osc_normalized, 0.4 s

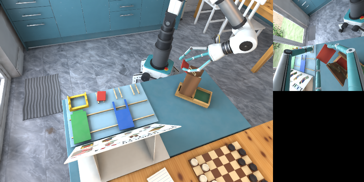R 207 -608 984, -70 3 -71, 71 6 -70, 61, tips 0 -31 199, 42 20 200, -29 16 200. Base. Camera 166 -1349 1572, -17 60 -78, 93 36 7

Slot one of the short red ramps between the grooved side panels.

[0.000, 0.000, 0.000, 0.000, 0.000, 0.000, 0.48, 0.000, 0.000, 0.000, 0.000, 0.000, 0.000, 0.000, 0.000, 0.000, 0.000, 0.000, 0.000]
